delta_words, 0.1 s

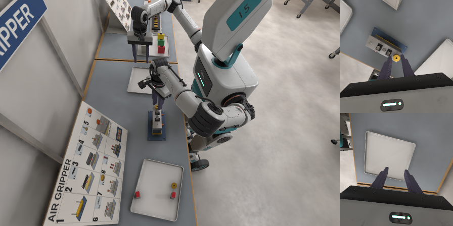R -104 646 805, 0 100 0, -100 0 -5, 58. L 6 691 512, 0 100 0, -67 0 74, 32. Base. Camera 1676, 9 83 56, 99 -10 0

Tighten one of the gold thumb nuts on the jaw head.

R right 0 tipaway 0 L down 4 ccw 26 B500500500
